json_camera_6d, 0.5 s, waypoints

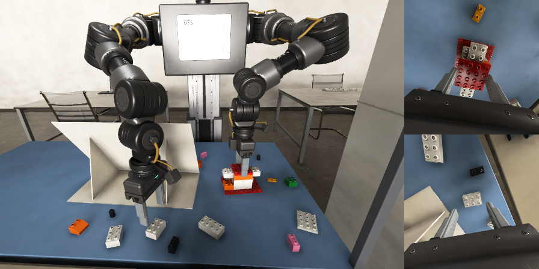R -127 195 487, 2 93 38, -35 36 -86, 62. L 136 114 656, 2 93 38, 8 37 -92, 63. Base. Camera 436, -2 -92 -38
{"right": {"position": [-0.127, 0.195, 0.487], "rotation": [0.938, 0.112, -0.329, -0.347, 0.363, -0.865], "gripper": 0.062}, "left": {"position": [0.136, 0.114, 0.656], "rotation": [0.997, -0.051, 0.065, 0.079, 0.374, -0.924], "gripper": 0.063}, "base": [0.000, 0.000, 0.000]}

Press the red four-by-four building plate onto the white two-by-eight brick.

{"right": {"position": [-0.127, 0.197, 0.485], "rotation": [0.938, 0.113, -0.329, -0.347, 0.366, -0.864], "gripper": 0.062}, "left": {"position": [0.136, 0.121, 0.659], "rotation": [0.997, -0.053, 0.064, 0.080, 0.393, -0.916], "gripper": 0.053}, "base": [0.000, 0.000, 0.000]}
